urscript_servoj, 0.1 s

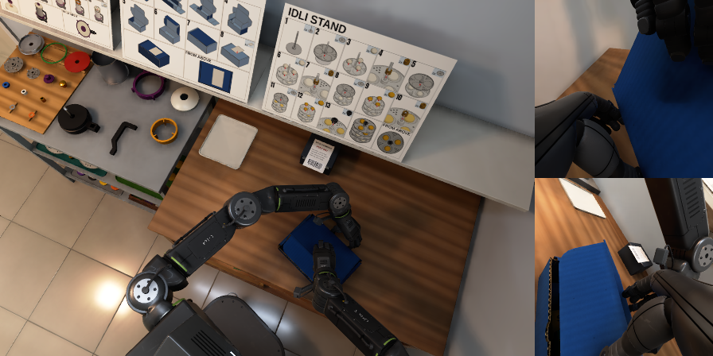R joints 114 30 -127 124 42 -39 75, 464 -18 945, 15 0 -99, 69 72 10, 79, tips 14 -7 104, 18 84 106, 3 85 105, -11 85 103, -23 85 87. L joints 84 7 -109 44 138 -59 -64, 587 -23 863, -14 1 -99, -5 100 1, 57, tips 12 -5 105, 18 -74 106, 3 -75 105, -11 -76 102, -23 -78 91. Torso joints 704. Base. Camera 223 -40 2122, 25 26 -93, 71 -71 0
servoj([1.9893, 0.5231, -2.2145, 2.1670, 0.7344, -0.6838, 1.3067]) # right
rq_move(4) # right
set_thumb([0.014, -0.007, 0.104]) # right
set_index([0.018, 0.084, 0.106]) # right
set_middle([0.003, 0.085, 0.105]) # right
set_ring([-0.011, 0.085, 0.103]) # right
set_little([-0.023, 0.085, 0.087]) # right
servoj([1.4654, 0.1142, -1.8947, 0.7641, 2.4071, -1.0220, -1.1149]) # left
rq_move(74) # left
set_thumb([0.012, -0.005, 0.105]) # left
set_index([0.018, -0.074, 0.106]) # left
set_middle([0.003, -0.075, 0.105]) # left
set_ring([-0.011, -0.076, 0.102]) # left
set_little([-0.023, -0.078, 0.091]) # left
set_torso([0.704])
set_base([0.000, 0.000, 0.0000])

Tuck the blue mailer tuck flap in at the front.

servoj([1.8845, 0.5756, -2.1805, 2.2193, 0.4554, -0.7678, 1.3582]) # right
rq_move(59) # right
set_thumb([0.013, 0.007, 0.106]) # right
set_index([0.018, 0.077, 0.107]) # right
set_middle([0.003, 0.082, 0.105]) # right
set_ring([-0.011, 0.083, 0.103]) # right
set_little([-0.023, 0.083, 0.089]) # right
servoj([1.4645, 0.1131, -1.8941, 0.7610, 2.4077, -1.0240, -1.1169]) # left
rq_move(72) # left
set_thumb([0.012, -0.004, 0.105]) # left
set_little([-0.023, -0.077, 0.091]) # left
set_base([0.000, 0.000, -0.0004])
